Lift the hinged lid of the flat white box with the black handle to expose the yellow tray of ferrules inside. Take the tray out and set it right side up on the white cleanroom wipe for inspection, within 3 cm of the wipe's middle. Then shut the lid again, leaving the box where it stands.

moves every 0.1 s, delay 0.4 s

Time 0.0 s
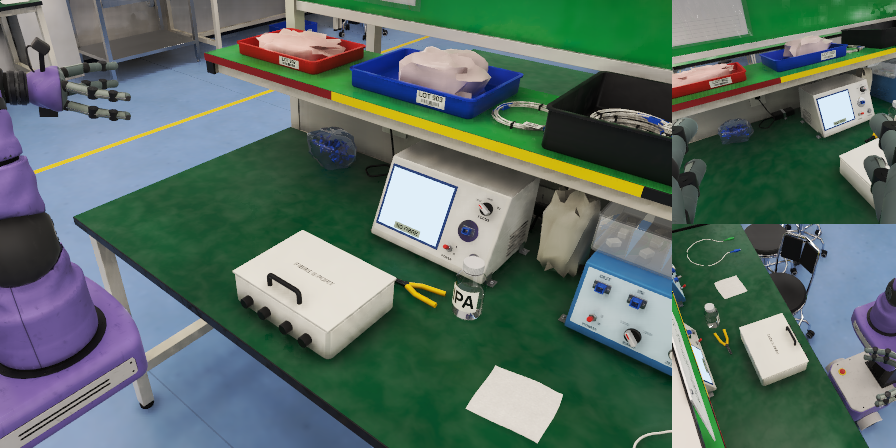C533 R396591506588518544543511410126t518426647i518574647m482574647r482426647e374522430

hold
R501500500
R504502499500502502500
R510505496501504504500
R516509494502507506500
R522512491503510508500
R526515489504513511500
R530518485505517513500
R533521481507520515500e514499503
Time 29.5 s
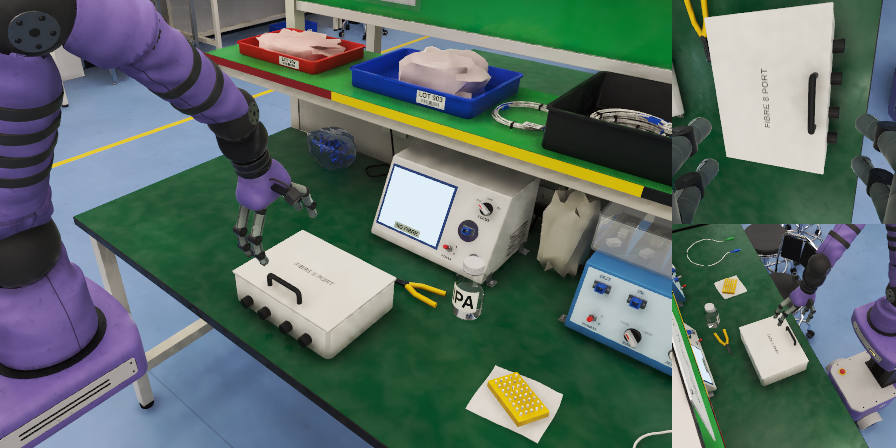C533 R476637453521595523436531429110t518437647i518563647m482563647r482437647e429527381

done
